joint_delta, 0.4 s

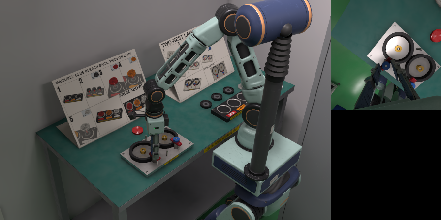R joints -19 18 34 124 -16 42 -172, 282 291 961, 1 0 -100, 83 -56 1, 37. Torso joints 372. Base. Camera -610 1094 2055, 58 -56 -60, -69 -72 1

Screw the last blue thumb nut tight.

R539509543500477504493475 B500500500
